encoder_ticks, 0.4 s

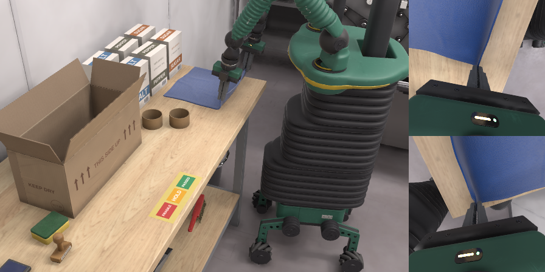R joints -9 29 18 133 -49 19 -1, 382 -78 66, 14 -5 -99, 94 -31 15, 6. L joints 18 35 18 120 -22 20 -92, 471 203 66, 14 -4 -99, -94 30 -15, 3. Torso joints 745. Base. Camera 365 1907 1038, 8 -82 -57, -99 -12 2
1951,2372,2254,3562,1488,2269,2036,6,2256,2441,2255,3412,1802,2274,1003,3,745,0,0,2048

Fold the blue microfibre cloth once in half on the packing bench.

2085,2368,2323,3440,1570,2367,1848,7,2238,2467,2298,3249,1829,2380,1003,0,745,0,0,2048
